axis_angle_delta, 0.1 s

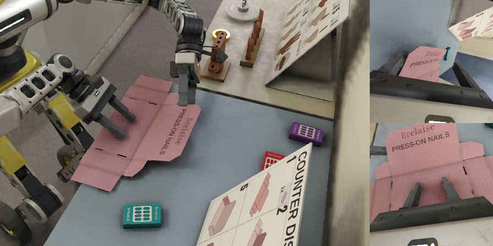R 420 41 18, 74 23 -64, 29 -96 0, 50. L 534 148 68, 47 -69 -55, 17 -55 82, 110. Base. Camera 922 -432 753, -38 57 -73, 81 58 3

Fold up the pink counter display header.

right position: 0.0 -0.1 -0.6; rotation: -0.26 0.97 -0.03 0.8
left position: 0.1 0.0 0.1
base: 0.0 0.0 0.0
